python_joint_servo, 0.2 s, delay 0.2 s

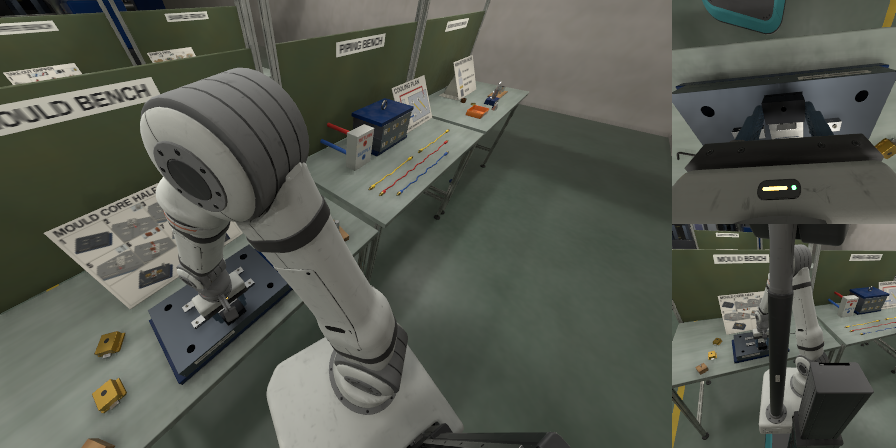R joints -39 18 133 2 25 -161, 356 247 91, 4 6 -100, -31 95 4, 58. Torso joints 533. Base. Head -29 47. Camera -6 113 714, 60 -33 -73, -48 -88 0
arm.servo_j([-0.683, 0.316, 2.329, 0.043, 0.429, -2.809])
arm.gripper.move(0.058)
torso.move(0.533)
base.move(0.000, 0.000, 0.000)
head.move(-0.501, 0.818)

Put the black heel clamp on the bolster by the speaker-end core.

arm.servo_j([-0.689, 0.344, 2.288, 0.021, 0.493, -2.783])
arm.gripper.move(0.048)
head.move(-0.500, 0.820)
